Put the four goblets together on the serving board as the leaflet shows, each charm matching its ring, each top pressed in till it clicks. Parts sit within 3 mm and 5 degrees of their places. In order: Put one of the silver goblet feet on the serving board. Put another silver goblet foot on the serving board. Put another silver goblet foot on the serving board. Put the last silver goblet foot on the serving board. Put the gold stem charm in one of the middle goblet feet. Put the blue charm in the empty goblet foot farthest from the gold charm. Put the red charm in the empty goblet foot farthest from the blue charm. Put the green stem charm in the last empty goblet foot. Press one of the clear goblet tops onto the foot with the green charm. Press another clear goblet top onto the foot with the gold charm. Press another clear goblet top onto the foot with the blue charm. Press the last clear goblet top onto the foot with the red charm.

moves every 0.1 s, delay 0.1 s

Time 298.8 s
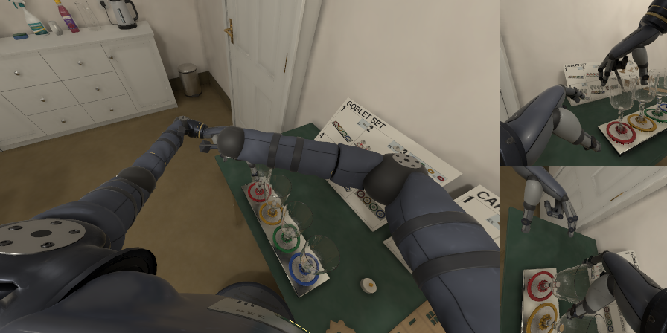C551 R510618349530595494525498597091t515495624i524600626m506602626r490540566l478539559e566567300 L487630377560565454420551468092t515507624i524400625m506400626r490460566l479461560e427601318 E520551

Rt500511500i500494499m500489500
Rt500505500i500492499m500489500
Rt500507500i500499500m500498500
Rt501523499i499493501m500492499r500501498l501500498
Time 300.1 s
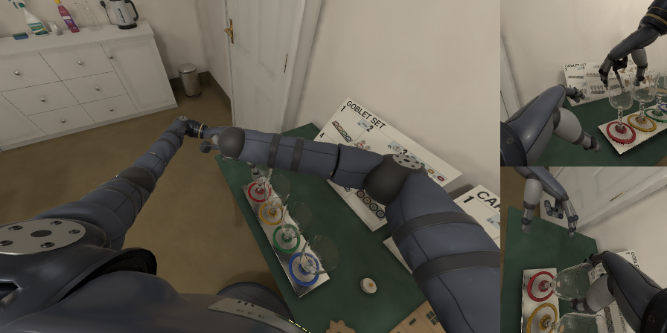C551 R510618350530595494525498597068t515508625i524591626m506592625r490540559l479540553e566568300 L487630377560565454420551468092t515507624i524400625m506400626r490460566l479461560e427601318 E520551

Rt501523498i499489500m500488499r500501498
Rt501522498l500501499
Ri499490501r500501499
Rt501525497i499489500r500502499
Rt501529496i499486500m499485498
R500500500t501532495i499485500m499484498
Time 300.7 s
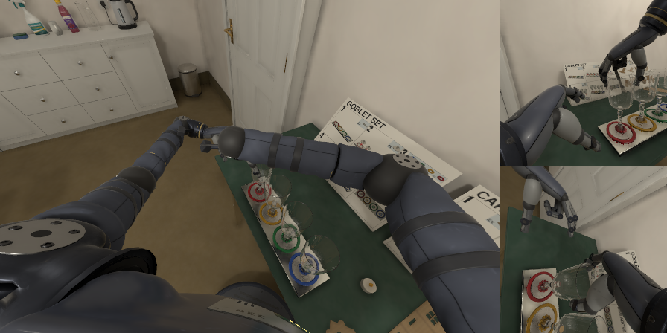C551 R511618350530595494525498597069t515508624i524591626m506592625r490543556l478542551e566567300 L487630377560565454420551468092t515507624i524400625m506400626r490460566l479461560e427601318 E520551

R500501500
R501502500t502531495m500484498
Rt501523498i500489501m500488499
Rt500508500i500496500m500496500
R500500499t500499500i500501500m500501500
R500499499t500498500i500502500m500502500
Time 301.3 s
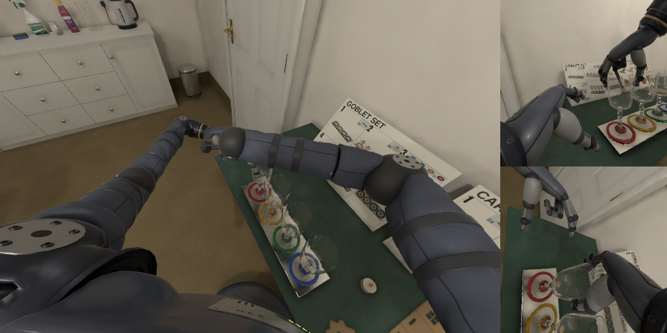C551 R511618350530595494525498597069t515507624i524591626m506592625r490543556l478542551e566568300 L487630377560565454420551468092t515507624i524400625m506400626r490460566l479461560e427601318 E520551

R500498500t500497500i500503500m500503500
R500494500t500497500i500504500m500504500
R500489499t500486500i500508500m500511500r500498504l500499501
R500481500t500486499i500508500m500511500r500499503l500498505e501488502
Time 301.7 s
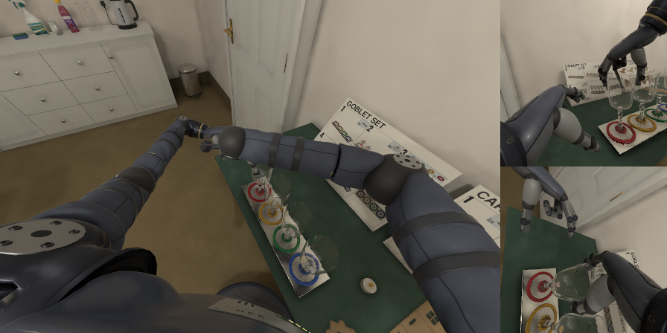C551 R511617350530595494525498597079t515502624i524596626m506597625r490543556l478542551e566567300 L487630377560565454420551468092t515507624i524400625m506400626r490460566l479461560e427601318 E520551

R500476501m500506500r500498507l500499504e501484502
R500478500i500502500m500501500r500499504e500486502
R500483499i500501500m500499500r500500504l500500502e501486502
R500490499r500500502e501490501
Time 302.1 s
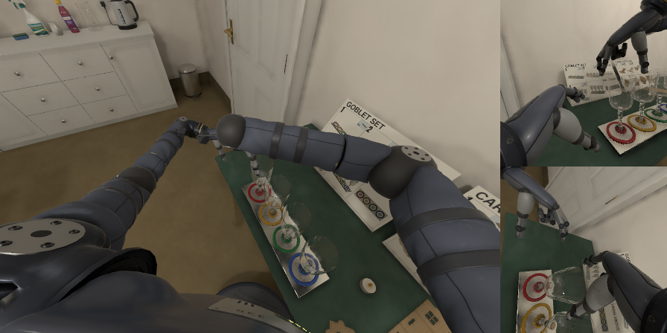C551 R511609350530595494525498597096t514490623i524603625m506605626r490541562l478540555e566563301 L487631377560565454420551468092t515507624i524400625m506400626r490460566l479461560e428601318 E520551

Rr500500502e499495501
Rr500500502l501500502
Rr500500502
Rr500499501
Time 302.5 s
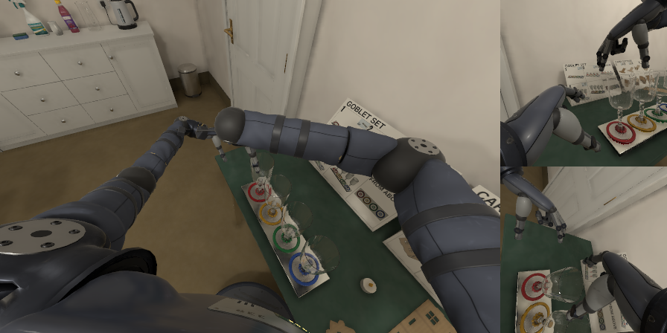C551 R511606350530595494525498597096t514489623i524604625m506605625r490541565l478540558e566559301 L487630377560565454420551468092t515507624i524400625m506400626r490460566l479461560e427601318 E520551

Rl500499501
R502496501500500501500
R503490504499500503500e505493500
R506482507498500506500e510482500
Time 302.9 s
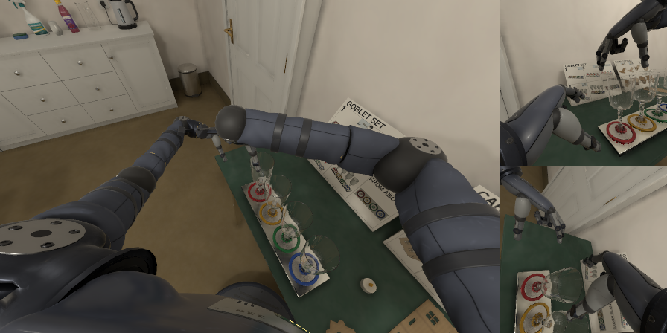C551 R511605350529596494525499597096t514489623i524604625m506605625r490540566l479539559e567559301 L487630377560565454420551468092t515507624i524400625m506400626r490460566l479461560e427601318 E520551

R508476510498500509500e516472499
R509473512498500511500e517472497
R509472512497500511500e517475496
R508474511497500510500e513479496
